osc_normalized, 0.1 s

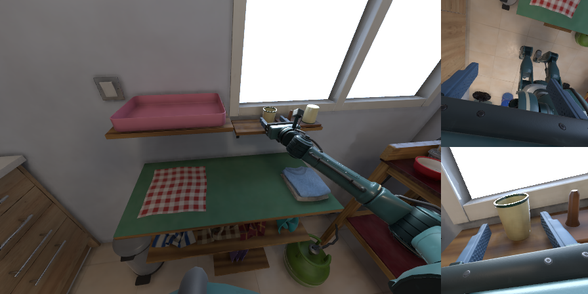R 680 -316 270, 100 0 -1, 0 -100 1, 80. L 290 299 534, 0 0 -100, 0 -100 0, 110. Base. Head -8 35. Camera 116 -12 548, 81 -11 -57, -14 -99 0

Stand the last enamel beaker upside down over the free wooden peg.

[0.063, -0.003, 0.002, 0.000, 0.000, 0.000, -0.45, 0.000, 0.000, 0.000, 0.000, 0.000, 0.000, -1.00, 0.000, 0.000, 0.000, 0.000, 0.000]
